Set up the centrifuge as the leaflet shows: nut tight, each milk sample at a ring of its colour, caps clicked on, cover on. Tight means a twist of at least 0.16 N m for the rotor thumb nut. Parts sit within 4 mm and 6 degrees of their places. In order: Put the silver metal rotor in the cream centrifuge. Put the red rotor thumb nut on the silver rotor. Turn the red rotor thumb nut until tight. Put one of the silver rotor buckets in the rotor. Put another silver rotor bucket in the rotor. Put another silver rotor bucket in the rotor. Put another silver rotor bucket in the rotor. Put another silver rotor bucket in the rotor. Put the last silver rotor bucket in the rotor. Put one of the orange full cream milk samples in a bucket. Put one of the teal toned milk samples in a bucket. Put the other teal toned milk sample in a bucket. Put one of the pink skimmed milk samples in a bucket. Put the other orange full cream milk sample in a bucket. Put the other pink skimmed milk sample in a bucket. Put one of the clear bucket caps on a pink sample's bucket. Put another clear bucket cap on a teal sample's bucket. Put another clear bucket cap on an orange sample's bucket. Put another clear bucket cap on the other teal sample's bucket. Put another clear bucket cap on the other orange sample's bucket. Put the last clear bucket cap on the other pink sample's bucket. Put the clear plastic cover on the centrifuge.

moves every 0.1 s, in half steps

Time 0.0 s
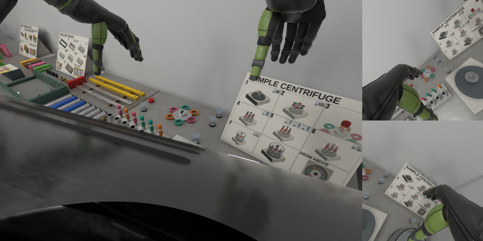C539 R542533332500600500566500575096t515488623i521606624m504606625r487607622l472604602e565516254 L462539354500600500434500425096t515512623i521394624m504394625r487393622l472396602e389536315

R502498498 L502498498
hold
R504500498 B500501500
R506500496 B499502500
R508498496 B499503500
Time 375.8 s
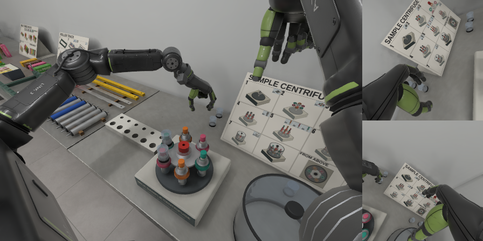C539 R543534331500600500567500574096t515488623i524605624m506606625r490540567l478539562e528530251 L518599392500600500401500486048t515485624i524421625m506421625r490460566l478461559e419551380

Rr500500499l501500498
R494500500502498502500
R490502505504498506500
R487504511507496510500
R481506515509494513500
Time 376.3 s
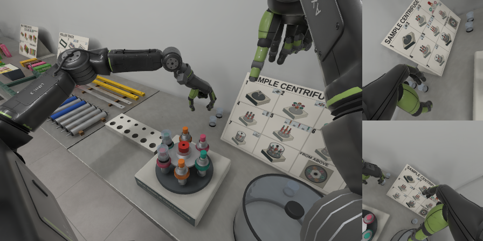C539 R542534332496600503566501575096t515488623i524605624m506606625r490540567l479539560e529531251 L518599392500600500401500486048t515485624i524421625m506421625r490460566l478460559e419551380

R477508517511492519500e506510498
R471508520515490523500
R465504522518490527500
R459502523520490533500e512520495
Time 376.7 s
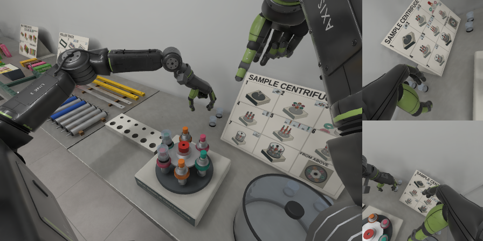C539 R535536337479597512560503580096t515488623i524605624m506606625r490540567l479539560e531535251 L518599392500600500401500486048t515485624i524421625m506421625r490460566l478460559e419551380

R455500523522488539500
R451492521523488545500e515524489
R447484519525490551500
R449474515526492556500e517530487
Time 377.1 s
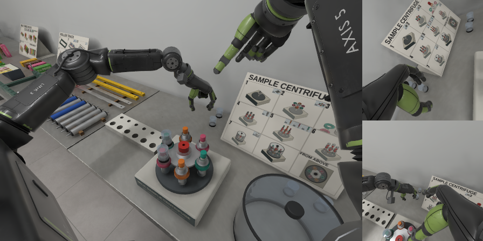C539 R524534343449582525552507585096t515488623i524605624m506606625r490540567l479539560e534540249 L518599392500600500401500486048t515485624i524421625m506421625r490460566l478460559e419550380

R451466511526492562500e515532485
R456452505526494568500
R466440498527494574500e517538483
R477430491525496579500
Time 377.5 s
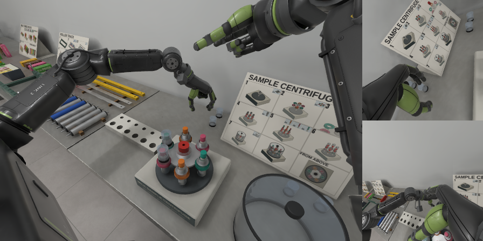C539 R514524344415542533542513590096t515488623i524605624m506606625r490540567l479539560e537547245 L518599392500600500401500486048t515485624i524421625m506421625r490460566l478460559e419551380

R489422487523496583500e515536481
R503416484522496587500
R519414483520496589500e509532485
R535416486518496589500 Le504498498
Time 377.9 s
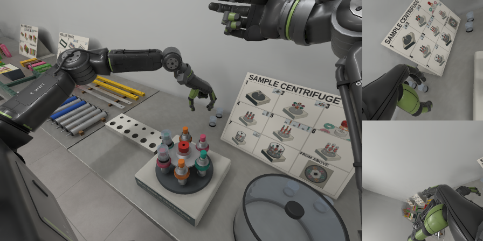C539 R515504341408479532528521594096t515488623i524605624m506606625r490540567l479539560e540554241 L518599392500600500401500486048t515485624i524421625m506421625r490460566l478460559e419551380

R549422489514498589500e508528494
R564432492510498592500e508526496
R580452499506500594500e506526498
R595474506500500596500
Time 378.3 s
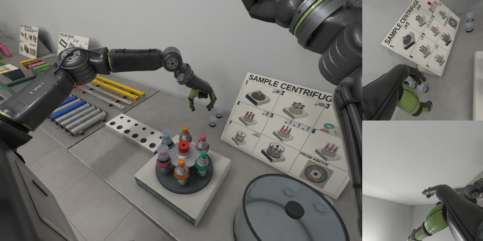C539 R530488339442423528510527596096t515488623i524605624m506606625r490540567l479539560e541559240 L518599392500600500401500486048t515485624i524421625m506421625r490460566l478460559e419550380

R603500512494500599500e504528498
R605524517488500597500
R604554523482498597500
R598576528478496600500
